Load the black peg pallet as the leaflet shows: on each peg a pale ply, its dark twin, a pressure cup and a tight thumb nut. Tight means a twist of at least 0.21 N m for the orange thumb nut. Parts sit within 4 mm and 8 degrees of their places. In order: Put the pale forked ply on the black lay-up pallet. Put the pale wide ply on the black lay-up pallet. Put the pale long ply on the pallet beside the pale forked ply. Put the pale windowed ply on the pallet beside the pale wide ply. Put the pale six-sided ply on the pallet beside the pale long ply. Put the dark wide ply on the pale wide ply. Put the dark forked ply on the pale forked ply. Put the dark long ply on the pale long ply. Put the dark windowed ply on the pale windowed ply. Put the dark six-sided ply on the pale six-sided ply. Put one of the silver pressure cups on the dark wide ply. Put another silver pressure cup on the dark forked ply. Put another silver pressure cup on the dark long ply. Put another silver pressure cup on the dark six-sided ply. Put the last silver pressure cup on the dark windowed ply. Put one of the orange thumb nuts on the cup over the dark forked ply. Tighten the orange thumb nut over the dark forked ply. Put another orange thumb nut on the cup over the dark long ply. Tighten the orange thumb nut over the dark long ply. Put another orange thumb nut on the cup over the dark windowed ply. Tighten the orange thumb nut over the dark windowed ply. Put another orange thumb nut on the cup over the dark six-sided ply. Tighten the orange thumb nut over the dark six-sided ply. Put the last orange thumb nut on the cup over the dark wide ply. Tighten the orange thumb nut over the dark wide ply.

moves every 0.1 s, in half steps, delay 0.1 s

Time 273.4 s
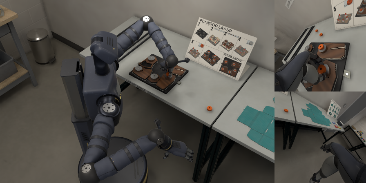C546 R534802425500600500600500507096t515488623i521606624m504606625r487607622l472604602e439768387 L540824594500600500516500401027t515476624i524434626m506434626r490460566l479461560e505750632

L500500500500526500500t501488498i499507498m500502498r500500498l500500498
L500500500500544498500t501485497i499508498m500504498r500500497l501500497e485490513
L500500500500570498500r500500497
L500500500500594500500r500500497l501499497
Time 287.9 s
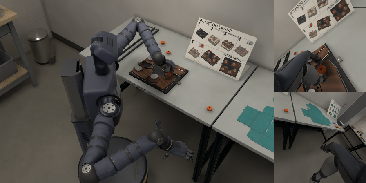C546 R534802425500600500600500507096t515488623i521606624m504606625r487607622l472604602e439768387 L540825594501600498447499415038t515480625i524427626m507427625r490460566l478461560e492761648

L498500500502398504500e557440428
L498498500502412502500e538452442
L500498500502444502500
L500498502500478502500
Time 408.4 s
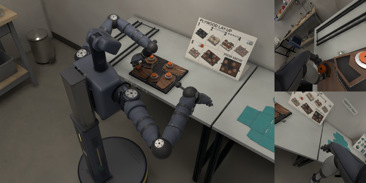C546 R571802499500600500579500561096t515488623i521606624m504606625r487607622l472604602e514768414 L490825616500600499592500460024t516474624i524434626m505435625r490457556l478458551e453753647

L500498500502480500500t500501500i500499500m500499500
L500500500502462500500t500502500i500497500m500497500
L500500502502432498500t500503500i500496500m500496500
L498500502502404498500t500505500i500494500m500494500r500501502l500501501e471510519
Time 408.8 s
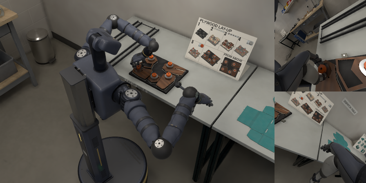C546 R571802499500600500579500561096t515488623i521606624m504606625r487607622l472604602e514768414 L490825616500600500598500482029t516476625i524431626m506432625r490457556l478458551e452754647

L498502502500390500500t500504500r500502504l500501503
L500500502500388500500t499502500r500501503l500501503e447508528
L500500502500390500500i500500499m501499500r500501506l501501505
L500500500500390500500e423500529
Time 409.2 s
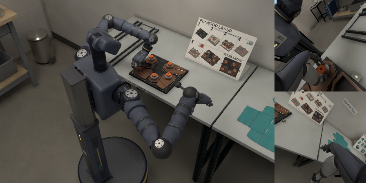C546 R571802499500600500579500561096t515488623i521606624m504606625r487607622l472604602e514767414 L490825616500600500573500568039t515480625i524427626m506427625r490459560l478460555e440757654

L498500500500388498500t500499500r500500504l500500503
L500498502500388498500r500500502l500500502e403496524
L498500502500390498500r500500502
L498500500500390498500e400492510
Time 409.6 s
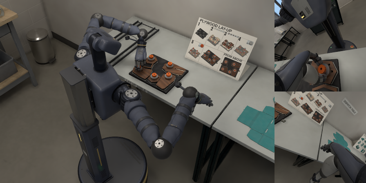C546 R571802499500600500579500561096t515488623i521606624m504606625r487607622l472604602e514768414 L490825617499600500497500600038t515479625i524427625m507427625r490459565l478460558e420756659

L500500500500392498500l500500501
L500500500500398498500e424472493
L500498498500416498500
L500498498500438498500
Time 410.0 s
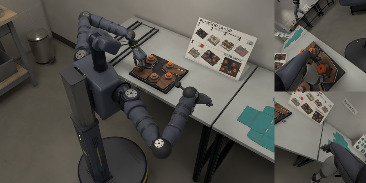C546 R571802499500600500579500561096t515488623i521606624m504606625r487607622l472604602e514767414 L490825617499600500435500576038t515479625i524427625m507427625r490459566l478460559e407753658

L500500500500448500500e483460487
L500500500500448500500
L498500498500448500500e499464486
L498500498500450500500e492498498
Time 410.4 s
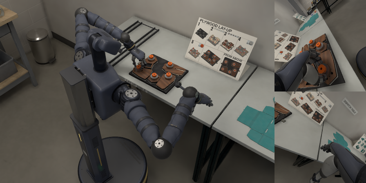C546 R571802499500600500579500561096t515488623i521606624m504606625r487607622l472604602e514768414 L490825617500600500410500543038t515479625i524427625m507427625r490459566l478460559e402744655

L500500500500450500500e490528508
L500500502500450500500e493544514
L500500502500444500500e503550516
L502500502502428500500e523562519
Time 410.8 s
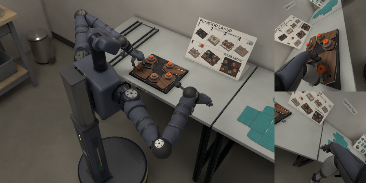C546 R571802499500600500579500561096t515488623i521606624m504606625r487607622l472604602e514768414 L490825617499600500400499506038t515479625i524427625m507427625r490459566l478460559e401748656

L502500502502410500500e557556516
L502498500500398500500
L502498500500392500500
L502500498500390500500e637482478
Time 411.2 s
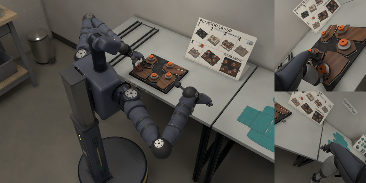C546 R571802499500600500579500561096t515488623i521606624m504606625r487607622l472604602e514768414 L490825617500600499420500440038t515479625i524427625m507427625r490459566l478460559e412758659

L500502498502388502500e635480468
L498502500502388504500e620472457
L498502498500390504500e600446446
L498500500500400502500e574440445
